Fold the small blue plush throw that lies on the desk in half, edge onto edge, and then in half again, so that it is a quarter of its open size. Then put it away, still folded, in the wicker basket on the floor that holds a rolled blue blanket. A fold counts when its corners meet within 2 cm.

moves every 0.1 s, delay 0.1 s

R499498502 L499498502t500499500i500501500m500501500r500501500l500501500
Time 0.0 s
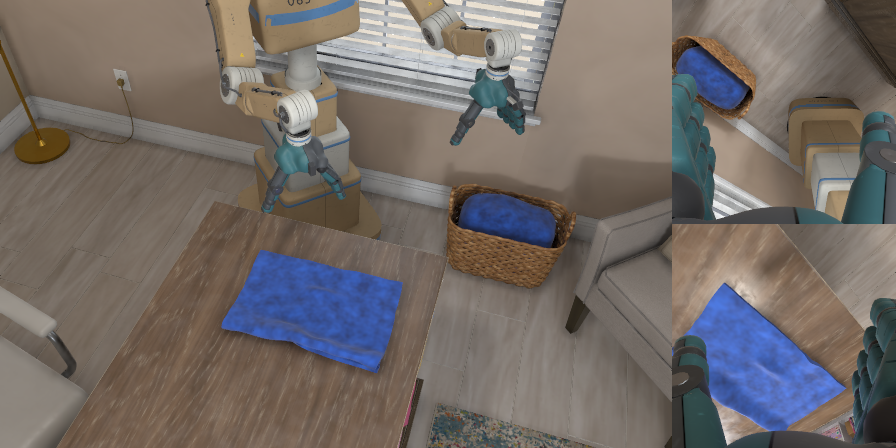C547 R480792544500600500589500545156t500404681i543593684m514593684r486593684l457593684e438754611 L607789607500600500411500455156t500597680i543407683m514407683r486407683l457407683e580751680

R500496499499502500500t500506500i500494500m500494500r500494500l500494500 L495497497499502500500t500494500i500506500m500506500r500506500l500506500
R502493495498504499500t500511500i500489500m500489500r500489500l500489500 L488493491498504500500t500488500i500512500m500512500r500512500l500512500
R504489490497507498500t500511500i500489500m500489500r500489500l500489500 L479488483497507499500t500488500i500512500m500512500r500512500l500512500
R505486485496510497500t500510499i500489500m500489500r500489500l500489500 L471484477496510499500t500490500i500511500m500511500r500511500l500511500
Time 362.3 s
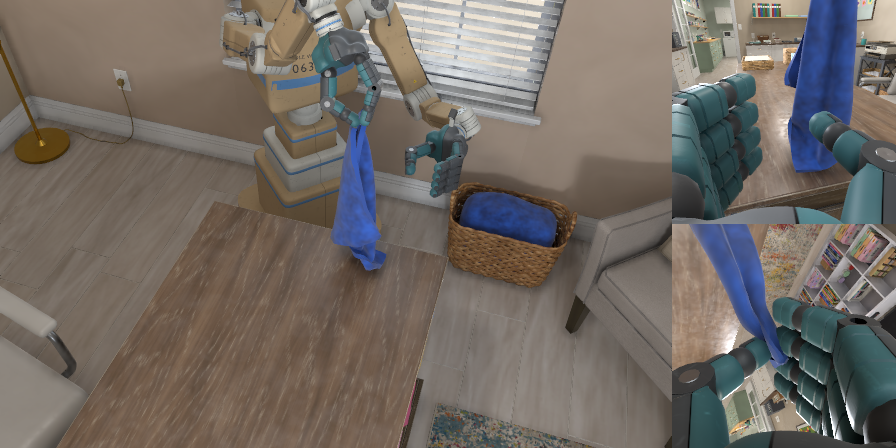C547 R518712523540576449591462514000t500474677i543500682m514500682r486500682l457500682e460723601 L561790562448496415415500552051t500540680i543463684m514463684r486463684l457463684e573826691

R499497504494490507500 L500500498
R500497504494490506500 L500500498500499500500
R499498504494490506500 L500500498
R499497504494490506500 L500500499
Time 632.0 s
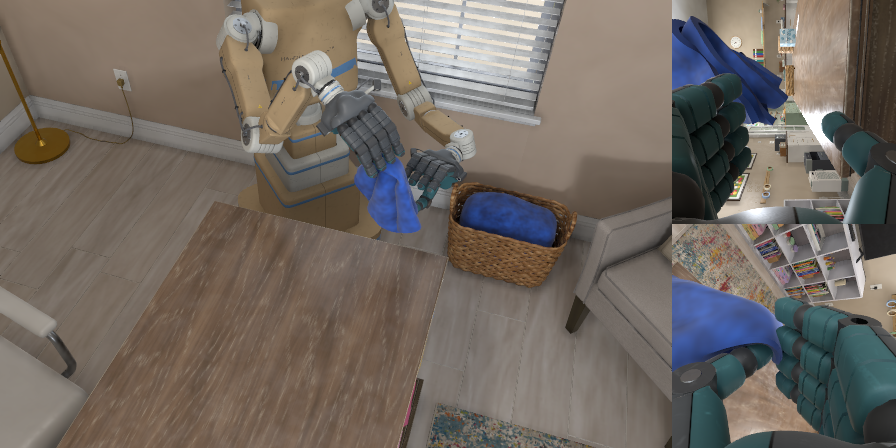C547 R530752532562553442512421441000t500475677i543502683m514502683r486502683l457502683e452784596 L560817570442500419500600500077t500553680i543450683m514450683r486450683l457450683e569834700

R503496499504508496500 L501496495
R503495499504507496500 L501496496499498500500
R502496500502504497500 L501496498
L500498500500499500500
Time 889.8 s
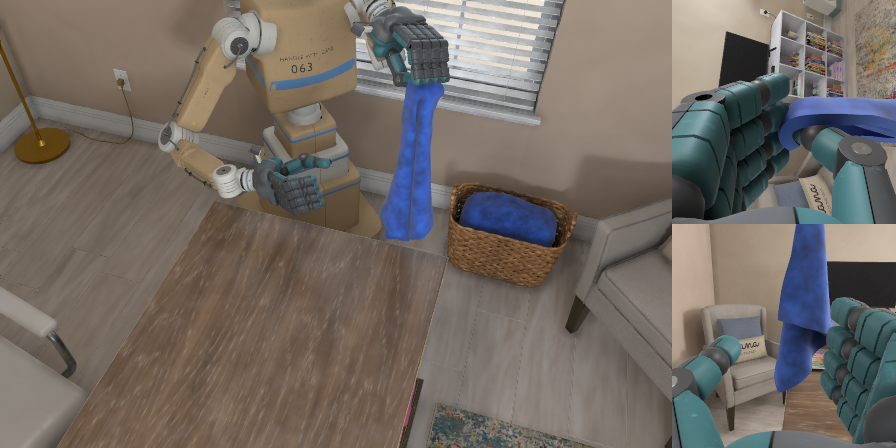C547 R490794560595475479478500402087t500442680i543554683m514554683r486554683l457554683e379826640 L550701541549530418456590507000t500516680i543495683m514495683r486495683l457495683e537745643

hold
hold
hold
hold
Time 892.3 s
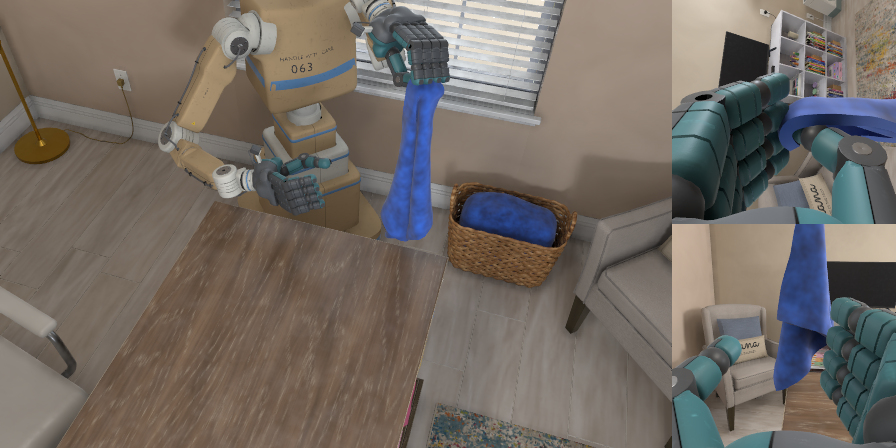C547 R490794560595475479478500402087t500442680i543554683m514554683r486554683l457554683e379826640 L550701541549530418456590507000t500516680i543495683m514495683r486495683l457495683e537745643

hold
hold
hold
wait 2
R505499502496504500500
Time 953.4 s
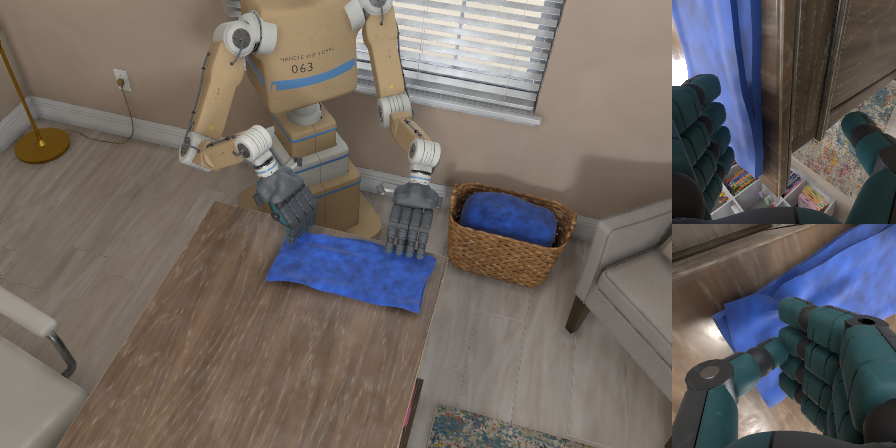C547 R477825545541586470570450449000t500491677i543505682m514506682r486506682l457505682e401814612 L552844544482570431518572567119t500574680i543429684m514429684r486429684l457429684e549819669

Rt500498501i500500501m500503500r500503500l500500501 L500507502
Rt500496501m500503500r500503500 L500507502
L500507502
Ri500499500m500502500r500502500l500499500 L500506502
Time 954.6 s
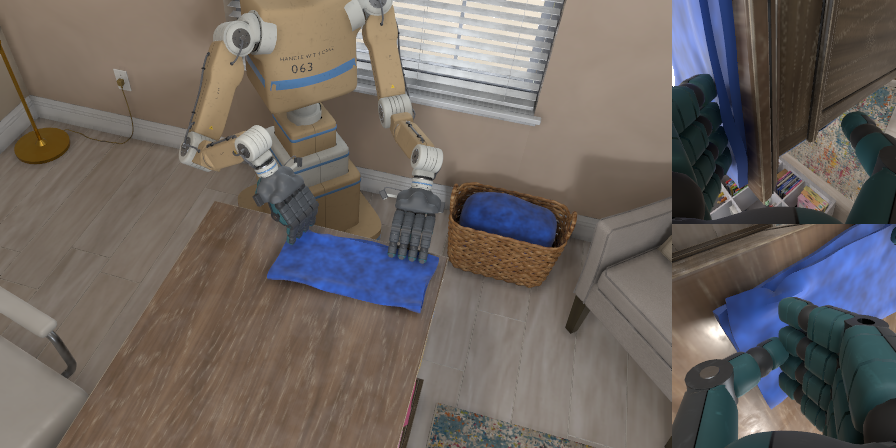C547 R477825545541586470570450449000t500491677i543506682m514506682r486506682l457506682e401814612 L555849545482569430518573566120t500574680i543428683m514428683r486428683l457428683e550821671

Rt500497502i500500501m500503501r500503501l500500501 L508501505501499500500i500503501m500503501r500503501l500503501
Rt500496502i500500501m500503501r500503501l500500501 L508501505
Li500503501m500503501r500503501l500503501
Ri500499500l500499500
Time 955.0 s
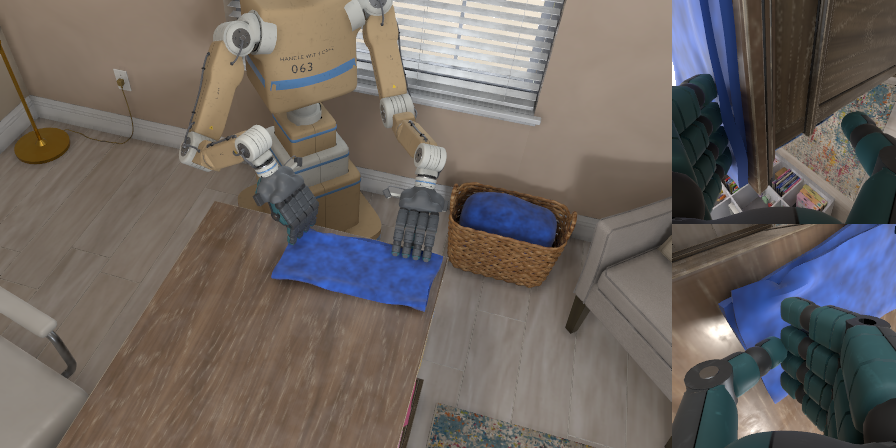C547 R477825545541586470570449449000t500489679i543507683m514507683r486507683l457507683e401814612 L557849546482569429517573566120t500574680i543428684m514428684r486428684l457428684e552821672

Li500503500m500503500r500503500l500503500
Rt500503499i500497499m500500499r500500499l500497499
Rt500512495i500493498m500496498r500496498l500493498 L503501503
R504498501t500520490i500490496m500492496r500492496l500490496 L505501504i500503500m500503500r500503500l500503500
R508497501t500515492i500492497m500494497r500494497l500492497 L508501505
R510497502t500508495i500495498m500498498r500498498l500495498 L510502505
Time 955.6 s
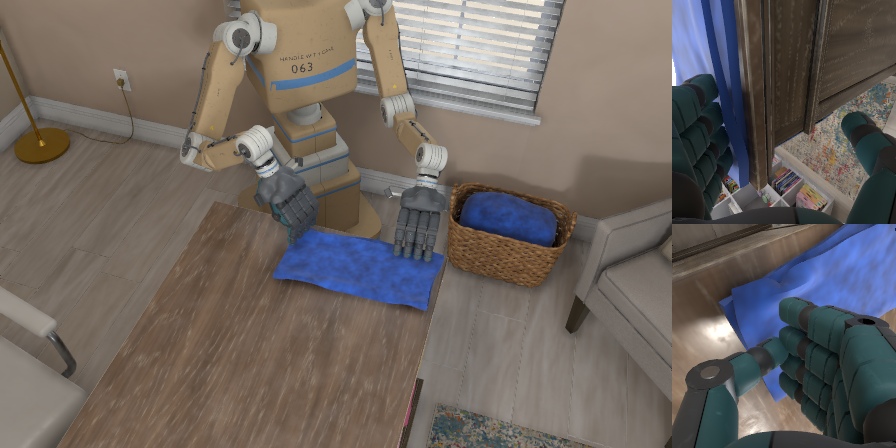C547 R478825544541586470570450449000t500491678i543506683m514506683r486506683l457506683e403814612 L558849546482569429517573566118t500574680i543430683m514430683r486430683l457430683e553821672

R510497502t500502498i500498499m500500499r500500499l500498499 L510502505501499500500
R508497501t500497501i500500501m500503501r500503501l500500501 L509502506i500502501m500502501r500502501l500502501
R508497502t500496502m500503501r500503501 L509502506
R509497502m500503501r500503501 L510501506502499500500
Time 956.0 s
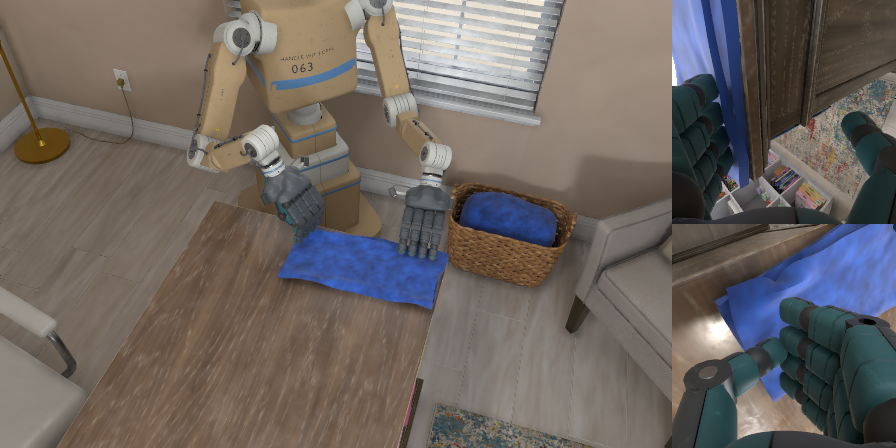C547 R482825545541586470570450449000t500489678i543507683m514507683r486507683l457507683e408815611 L562849547482568429517573566119t500574680i543429684m514429684r486429684l457429684e555822673

R509497501t500498501i500499500l500499500 L510501506
R509497501t500502499i500497499m500500499r500500499l500497499 L510502505
R509498502t500512494i500493497m500496497r500496497l500493497 L509502505501499500500
R509498502t500520490i500490496m500492496r500492496l500490496 L509502506
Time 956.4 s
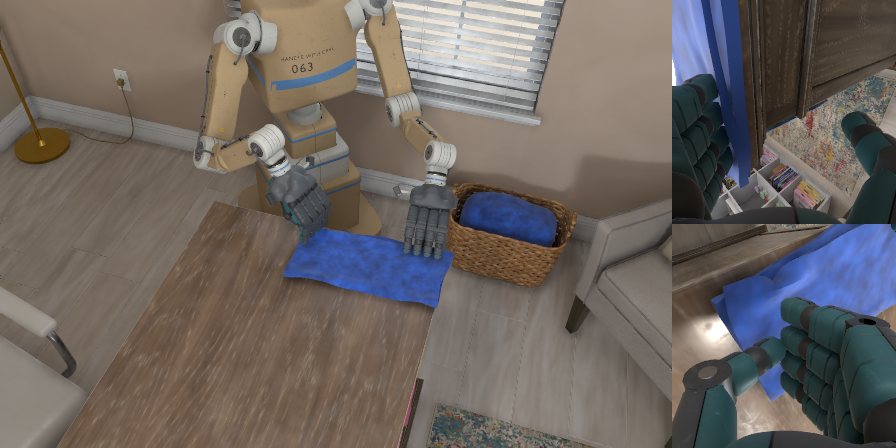C547 R486824545541586470570450449000t500489678i543506683m514507683r486507683l457506683e413816611 L565849548483569429517573567119t500574680i543429684m514429684r486429684l457429684e557822674

R509497502t500518491m500493497r500493497 L510502506
R509497501t500511495i500494498m500497498r500497498l500494498 L510501506i500503500m500503500
R509497501t500505497i500497499m500500499r500500499l500497499 L510501506r500503500l500503500
R509497502t500499500i500499500m500502500r500502500l500499500 L509502505
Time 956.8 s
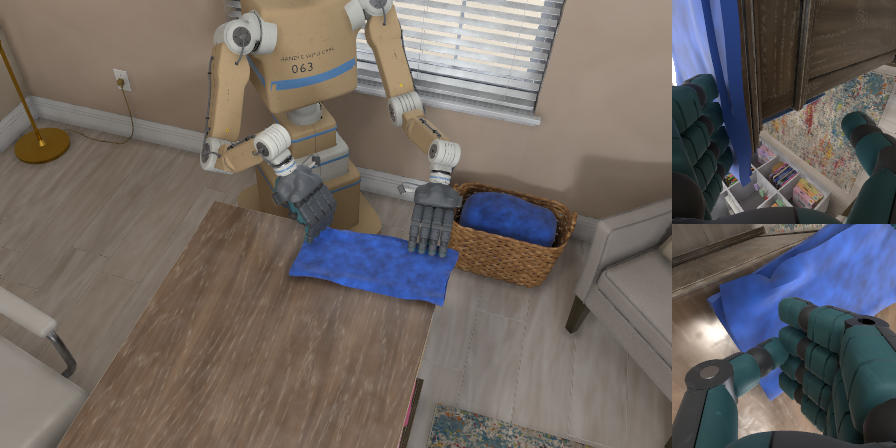C547 R490824545541586470570450449000t500491677i543506682m514506682r486506682l457506682e417817611 L569849550483569429516573567118t500574680i543430684m514430684r486430684l457430684e559822675

R508497501t500495502i500500501m500504501r500504501l500500501 L508502505
R505498501 L506502505i500502500m500502500r500502500l500502500
L504502504502498499500
Rt500498501i500499500l500499500
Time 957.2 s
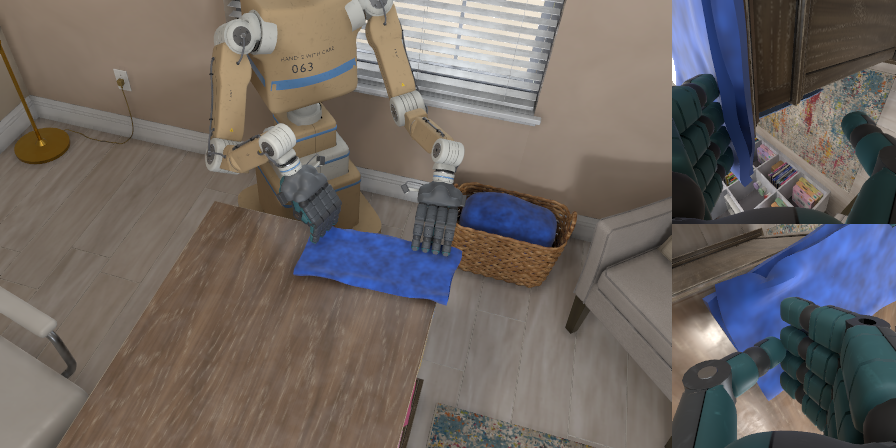C547 R492824545541586470570450449000t500487679i543507683m514507683r486507683l457507683e420817611 L571849551484569429516573567118t500574680i543430684m514430684r486430684l457430684e560822676

Rt500508497i500496499m500498499r500498499l500496499 L501501502501499500500
Rt500517492i500492497m500494497r500494497l500492497 L501502502501500500500l500501500
Rt500521489i500490496m500491496r500491496l500490496 Li500501500m500501500r500501500
Rt500514493i500493497m500494497r500494497l500493497
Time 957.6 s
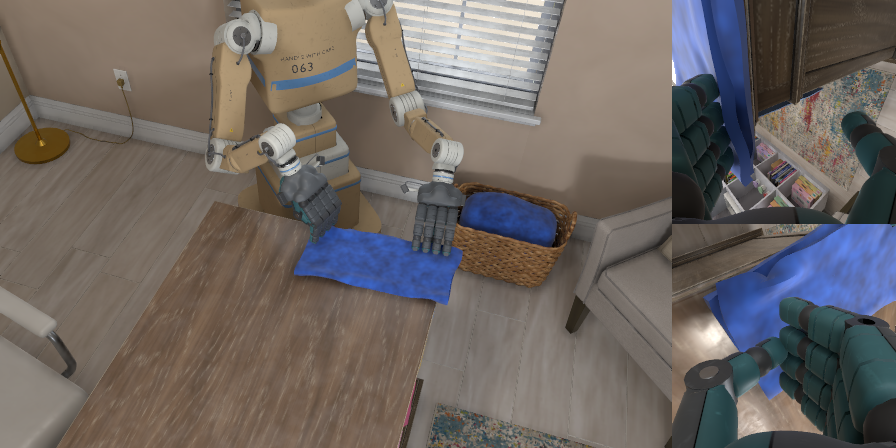C547 R492824545541586470570450449000t500491677i543505683m514505683r486505683l457505683e420817611 L571849551484569429516573567118t500574680i543430683m514430683r486430683l457430683e560822676

R501498501t500508496i500495498m500498498r500498498l500496498
R507498497t500502499i500498499m500500499r500500499l500498499 L501501502
R514499493t500497501i500500501m500503500r500503500l500500501
R518499491t500496502i500500501m500503501r500503501l500500501
R518499492
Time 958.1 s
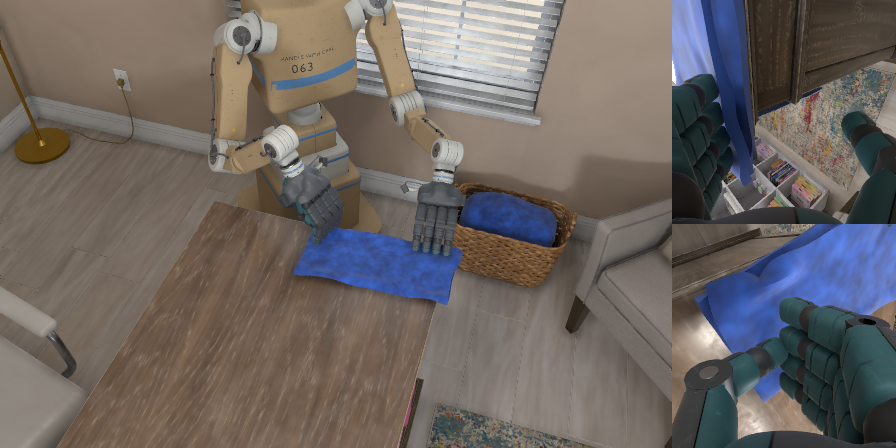C547 R496824542541586471570450449000t500489678i543507683m514507683r486507683l457507683e426816610 L571849551484569429516573567118t500574680i543430683m514430683r486430683l457430683e560822676

R517498491i500499500
R516498491l500499500
R517498491t500507496i500495498m500498498r500498498l500495498
R517499491t500516492i500492497m500494497r500494497l500492497
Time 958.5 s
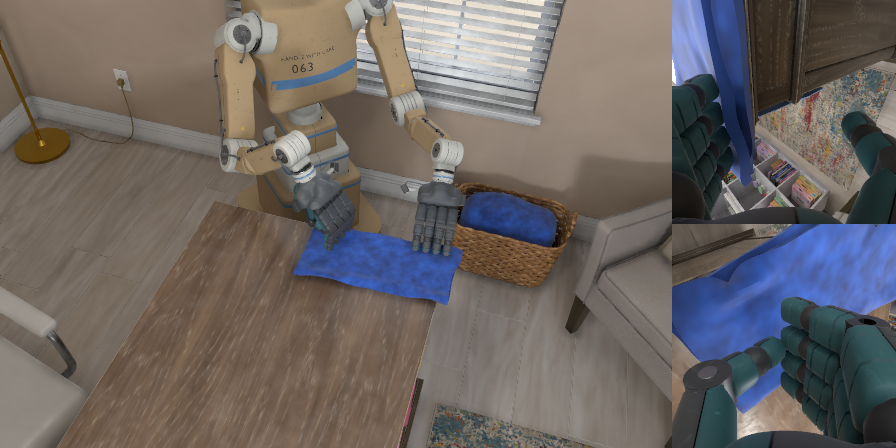C547 R503824537541587471570450449000t500488679i543507683m514507683r486507683l457507683e434813608 L571849551484569429516573567118t500574680i543430683m514430683r486430683l457430683e560822676

R517500491t500521489i500490496m500492496r500492496l500490496 Li500501501m500501501r500501501l500501501
R516500492t500514493i500493497m500495497r500495497l500493497
R515503492t500508497i500496499m500498499r500498499l500496499
R515507493t500502499i500498499m500501500r500501500l500498499
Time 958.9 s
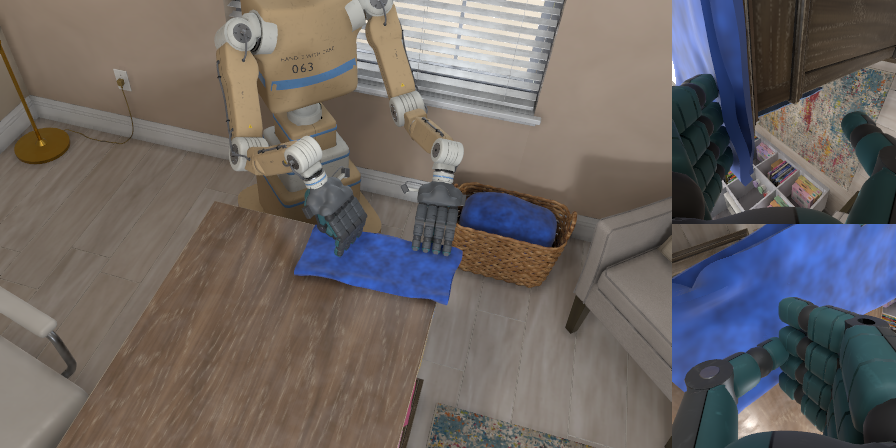C547 R511825533541586471570450449000t500491677i543505682m514506682r486506682l457505682e441811607 L571849551484569429516573567119t500574680i543429684m514429684r486429684l457429684e560822676

R512511494t500497502i500500501m500503501r500503501l500500501 Li500501500m500501500r500501500l500501500
R510513495t500496502m500503501r500503501
R508514496
R507513497i500499500l500499500
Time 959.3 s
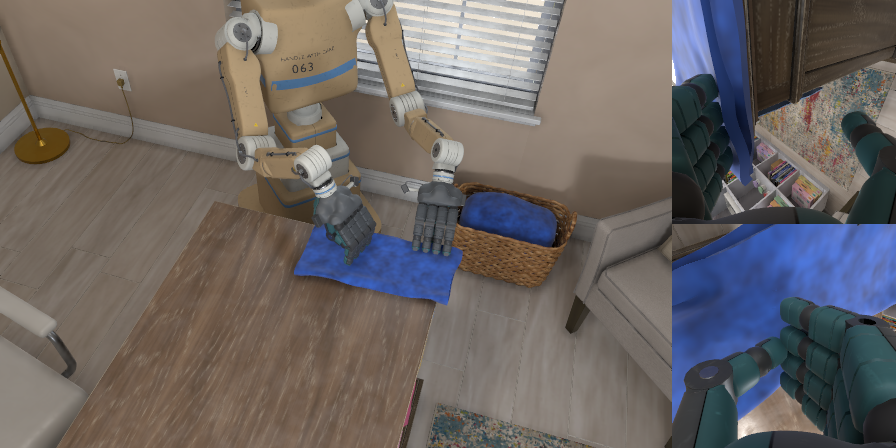C547 R516831529541587471570450449000t500489678i543507683m514507683r486507683l457507683e445811608 L571849551484569429516573567119t500574680i543429684m514429684r486429684l457429684e560822676

R504507499
Rt500502499i500497499m500500499r500500499l500497499
Rt500512494i500492497m500494497r500494497l500492497 Li500502500m500502500r500502500l500502500
Rt500520490i500489496m500490496r500490496l500489496
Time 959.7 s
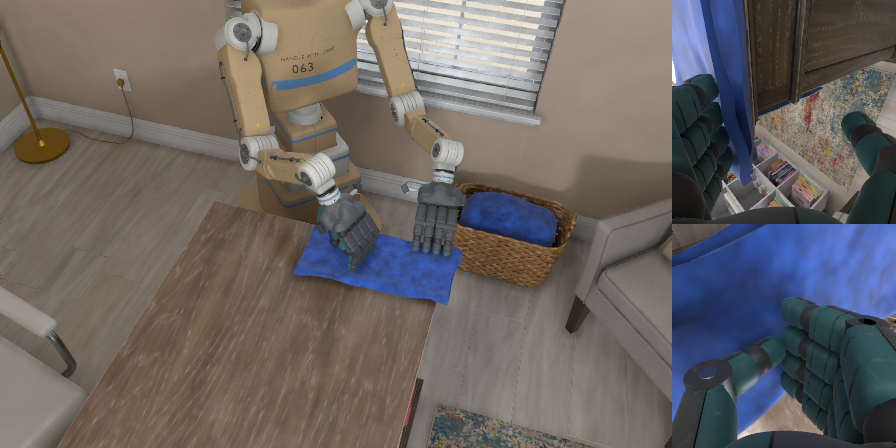C547 R517834529541586470570450449000t500488679i543507683m514507683r486507683l457507683e445811609 L571849551484569429516573567119t500574680i543429684m514429684r486429684l457429684e560822676

Rt500520490i500489496m500491496r500491496l500489496
L501497502
Rm500492496r500492496 L501491502
L501486502
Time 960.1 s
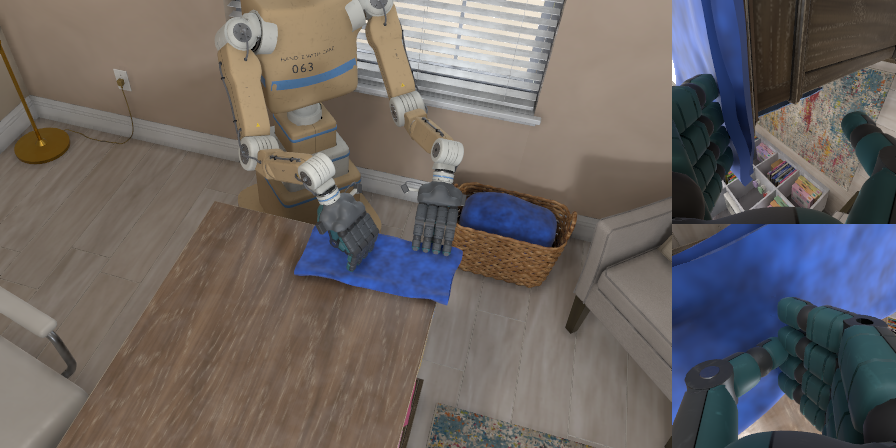C547 R517835528541586470570449449000t500491677i543505683m514505683r486505683l457504682e445811609 L571848551484569429516572567118t500574680i543430684m514430684r486430684l457430684e560822676

Rt500514494i500495498m500496498r500496498l500495498 L500482501r500500499l500500499
Rt500508497i500497499m500498499r500498499l500497499 L499481501i500499500m500499500r500499500l500499500
Rt500503499i500499500m500501500r500501500l500499500 L499482501
Rt500498501i500501500m500503500r500503500l500501500 L500487501
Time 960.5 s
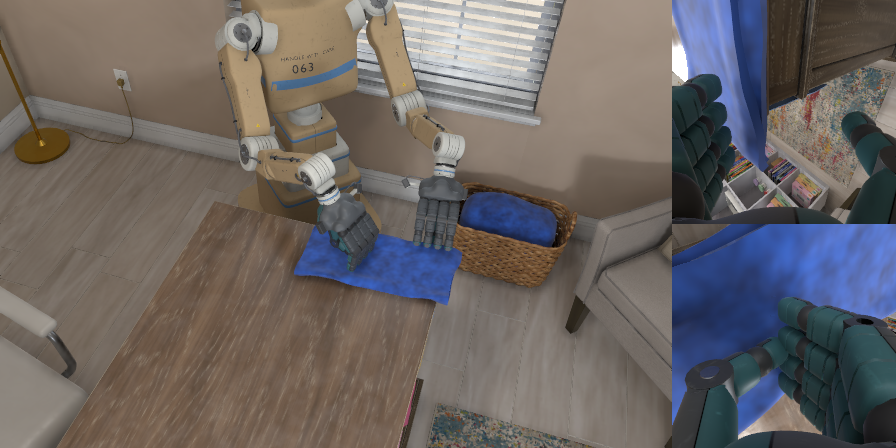C547 R517834529541586470570449449000t500490678i543505683m514505683r486505683l457505683e445811609 L571842551484570430516572568118t500574680i543430684m514430684r486430684l457430684e561820674

Rt500497501m500503500r500503500 L500493501
hold
Ri500498500m500500501r500500501l500498500
Rt500508497i500494499m500496499r500496499l500494499
Rt500517492i500490497m500492497r500492497l500490497
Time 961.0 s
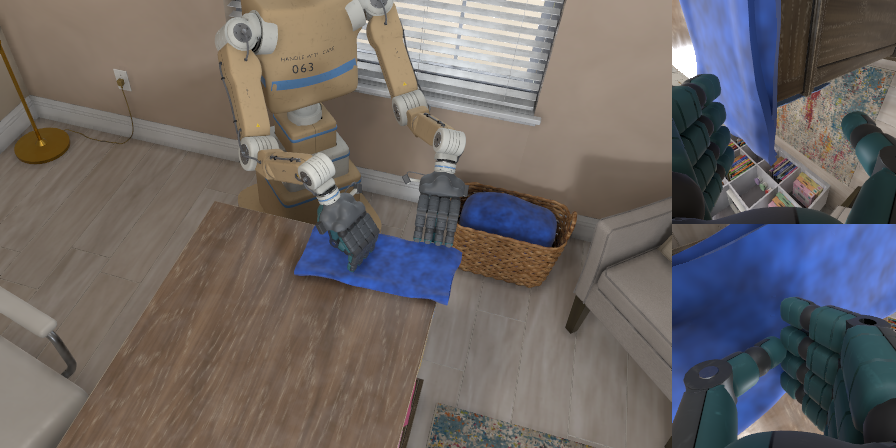C547 R517834528541586470570449449000t500489678i543506683m514506683r486506683l457506683e445811609 L571839551484570430516572568119t500574680i543429684m514429684r486429684l457429684e562819674

Rt500521489i500489495m500490495r500490495l500489495 Lt500496500i500503500m500503500r500503500l500503500
Rm500491496r500491496 L503498500498498500500t500491500i500509500m500509500r500509500l500509500
Rt500519490i500491496l500491496 L505498498496497501500t500488500i500512500m500512500r500512500l500512500
L506499497496497501500t500488500i500512500m500512500r500512500l500512500
Rt500516492i500493497m500494497r500494497l500494497 L507498498496497500500t500488500i500512500m500512500r500512500l500512500
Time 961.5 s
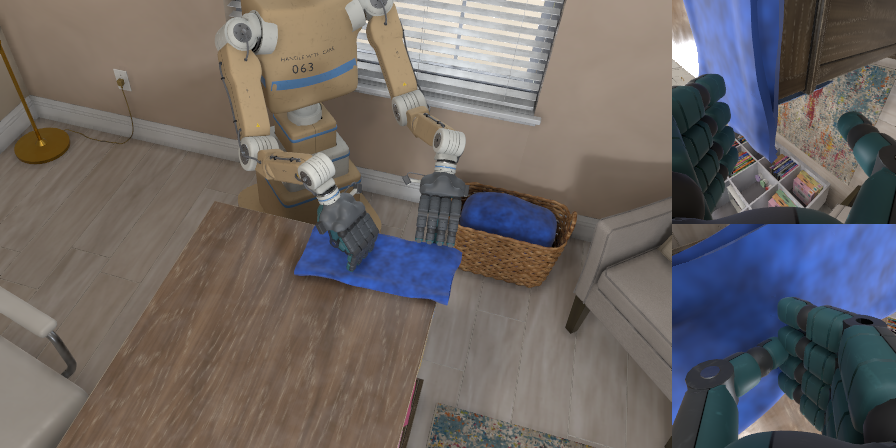C547 R517834529541586470570449449000t500491678i543505683m514505683r486505683l457504683e445811609 L572839550486567427513574566102t500566680i543438684m514438684r486438684l457438684e562820675

Rt500511495i500496498m500497498r500497498l500496498 L507498498495496500500t500488500i500511500m500511500r500511500l500511500
Rt500505498i500498499m500500499r500500499l500498499 L507498498495496500500t500496500i500501500m500501500r500501500l500501500
Rt500499500i500500499m500502500r500502500l500500499 L506499498496496500500t500487500i500504500m500504500r500504500l500504500
Rt500496501i500501500m500503500r500503500l500501500 L506498497496496500500t500496500i500503500m500503500r500503500l500503500
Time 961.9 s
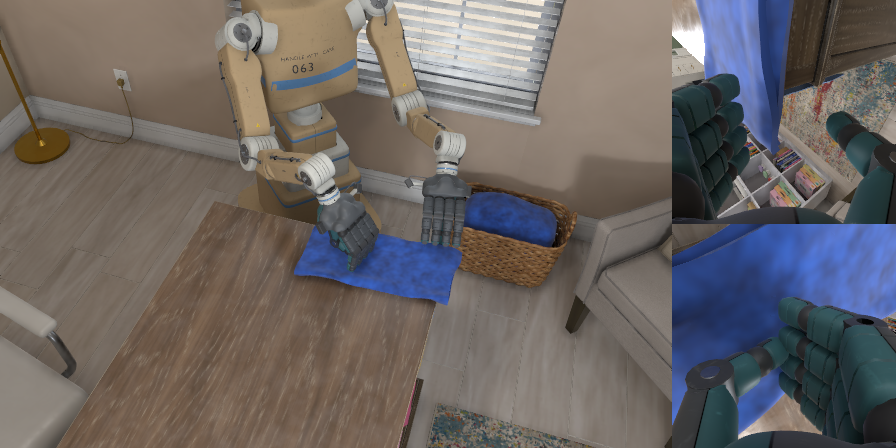C547 R517834529541586470570449449000t500491678i543506683m514506683r486506683l457506683e445811609 L576839548490562423510578562084t500557680i543447684m514447684r486447684l457447684e562822677

L506498497496497500500t500494500
L506498497495497500500t500485498i500508499m500508499r500508499l500508499
Rt500503499i500496499m500498499r500498499l500496499 L506498498495496501500t500499500i500501500m500501500r500501500l500501500
Rt500513495i500492498m500494498r500494498l500492498 L506498498496496501500t500502500
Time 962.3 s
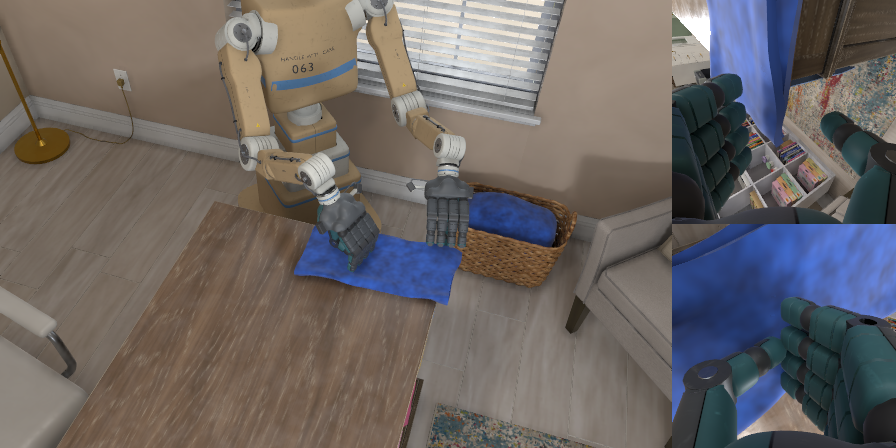C547 R517834528541586470570449449000t500488678i543507683m514507683r486507683l457507683e445811609 L579839546493557418506582557069t500547680i543453683m514453683r486453683l457453683e561823678

Rt500521490i500488496m500490496r500490496l500488496 L506498497496497500500
Rt500520490i500490496l500490496 L506498497496497500500
Rm500492496r500492496 L506498498495496500500
Rm500492496r500492496 L506498498495496500500
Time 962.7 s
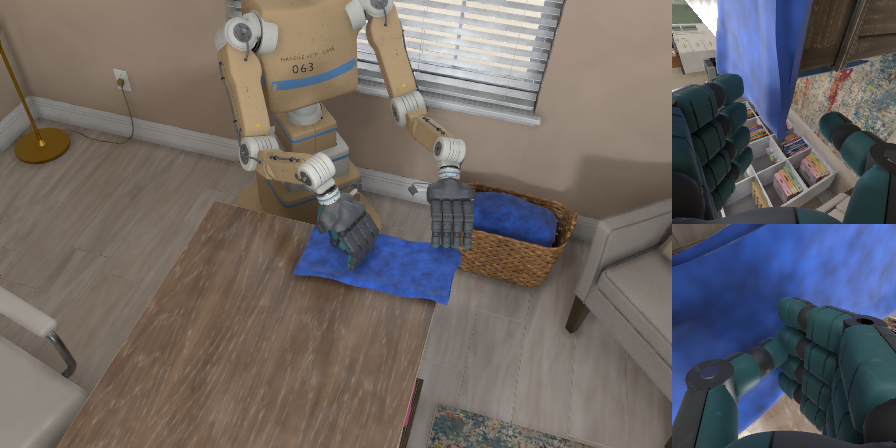C547 R517834528541586470570449449000t500491678i543505683m514505683r486505683l457505683e445811609 L581839544497552415502585552074t500551680i543451684m514451684r486451684l457451684e561824679

Ri500492496m500493496r500493496l500492496 L506498498496496500500
Rt500513493i500494497m500496497r500496497l500494497 L505498498496497500500
Rt500508497i500497499m500499499r500499499l500497499 L502498499
Rt500502499i500499500m500501500r500501500l500499500
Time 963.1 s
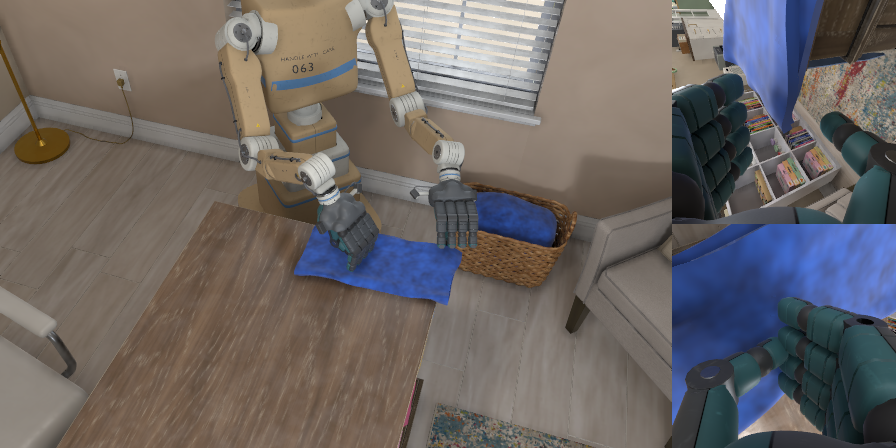C547 R517834529541586470570449449000t500491678i543505682m514505682r486505682l457505682e445811609 L584839542501547412500588547074t500551680i543451684m514451684r486451684l457451684e560825679

Rt500497501i500500501m500503501r500503501l500500501
Rt500496501l500500501 L500498502
Rm500503500r500503500 L500499501
Rt500503499i500496499m500499499r500499499l500496499 L501499496500501500500
Rt500512494i500493497m500494497r500494497l500493497 L501499491500503500500
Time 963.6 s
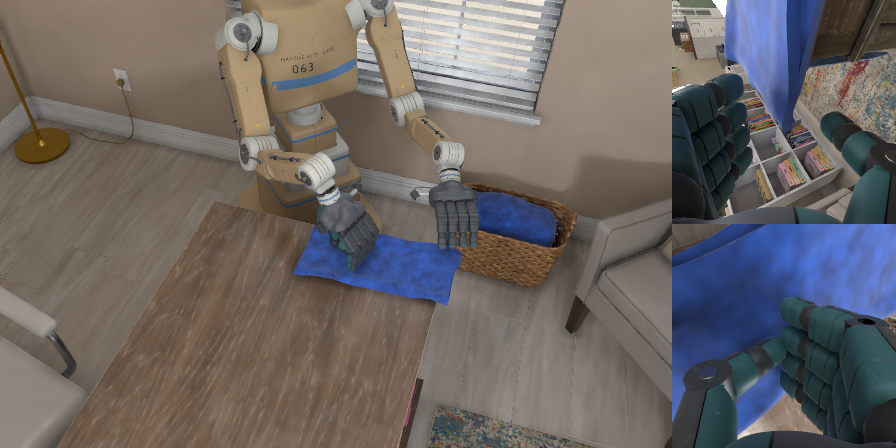C547 R517834529541586470570449449000t500488678i543507683m514507683r486507683l457507683e445811609 L584839542501547412500588547074t500551680i543451684m514451684r486451684l457451684e561824679

Rt500521489i500489495m500490495r500490495l500489495 L502499489500504500500
Rt500520490i500490496m500491496r500491496l500490496 L502499490500504500500
L502498491500504500500
L501498491500504500500
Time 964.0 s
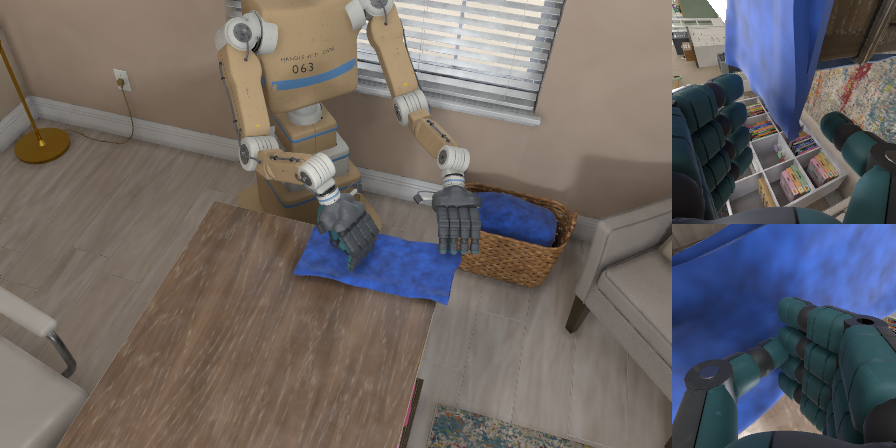C547 R517834528541586470570449449000t500491677i543505682m514505682r486505682l457505682e445811609 L585840537496547412503588547074t500551680i543451684m514451684r486451684l457451684e564818674

Ri500492496m500493496r500493496l500492496 L499497491499503500500
Rt500513494i500494498m500496498r500496498l500495498 L498497491499503500500
Rt500507497i500497499m500499499r500499499l500497499 L496496492
Rt500502500i500499500m500501500r500501500l500499500 L495494492499502500500
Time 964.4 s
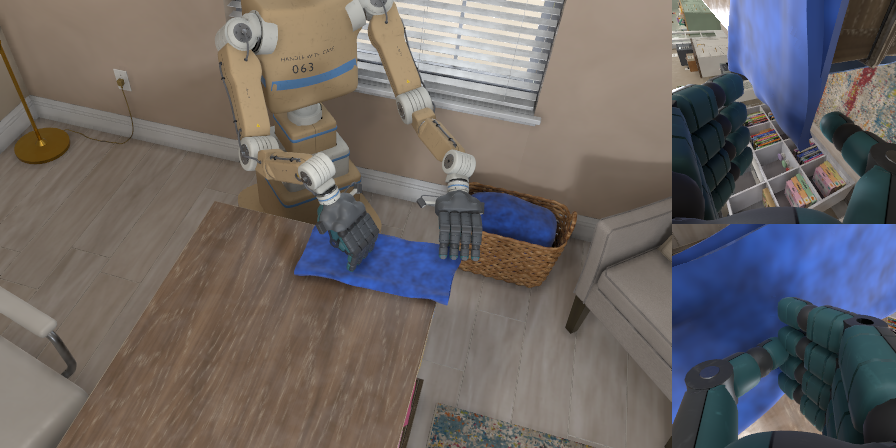C547 R517834529541586470570449449000t500491677i543505683m514505683r486505683l457505683e445812609 L585840532492547412505589546074t500552680i543451684m514451684r486451684l457451684e565813669

Rt500497501i500501500m500503500r500503500l500501500 L494495492
Rt500496501m500503500r500503500 L495495494499501500500
Rm500503500r500503500 L496496498
Rt500498501i500498500m500501500r500501500l500498500
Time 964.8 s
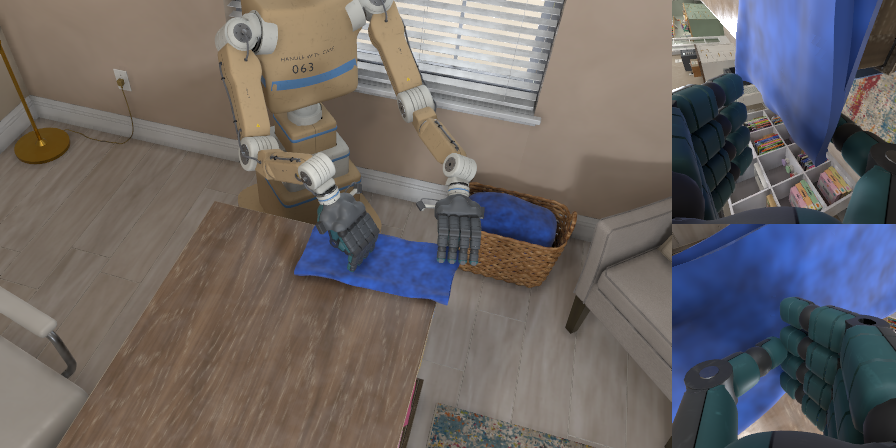C547 R517834528541586470570449449000t500489678i543507683m514507683r486507683l457507683e445812609 L582838528490545412506589545074t500552680i543451684m514451684r486451684l457451684e565809666

Rt500508497i500494499m500496499r500496499l500494499
Rt500517492i500490497m500492497r500492497l500490497
Rt500521490i500489496m500490496r500490496l500489496
hold
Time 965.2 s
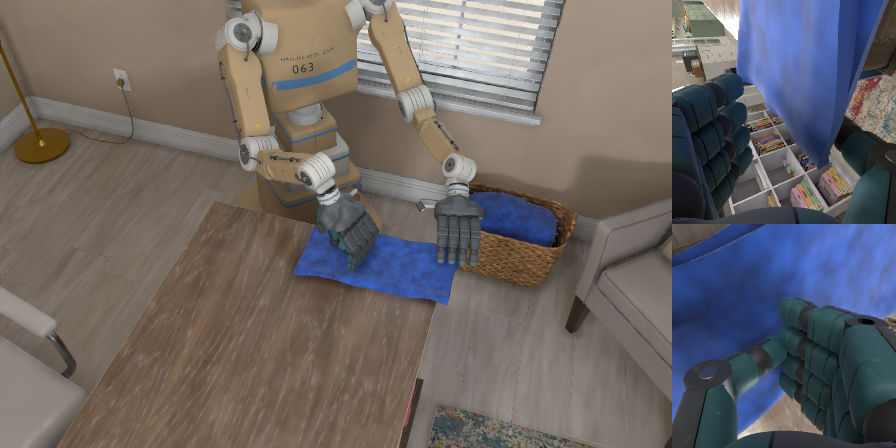C547 R517834529541586470570449449000t500491678i543505683m514505683r486505683l457504683e445812609 L582839528490545412506589545074t500552680i543451684m514451684r486451684l457451684e565809667

L498497502
L497497502
Rt500516492i500493497m500494497r500494497l500494497
Rt500511495i500496498m500497498r500497498l500496498
Rt500505498i500498499m500500499r500500499l500498499
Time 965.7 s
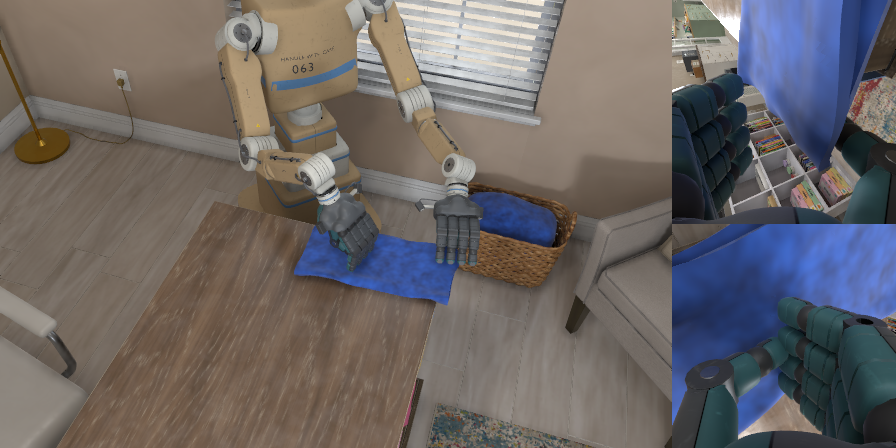C547 R517834528541586470570449449000t500491678i543506683m514506683r486506683l457506683e445812609 L582838527490545412506589545074t500552680i543451684m514451684r486451684l457451684e564810666

Rt500499500i500499500m500502500r500502500l500499500 Lt500499500i500501500m500501500r500501500l500501500
Rt500496501i500501500m500503500r500503500l500501500 L499496504t500494500i500506500m500506500r500506500l500506500
L499494505498501500500t500488500i500512500m500512500r500512500l500512500
Rt500498501i500499500m500501500r500501500l500499500 L499492505497501501500t500488500i500512500m500512500r500512500l500512500
Rt500508497i500494499m500496499r500496499l500494499 L499491505497500501500t500488500i500512500m500512500r500512500l500512500
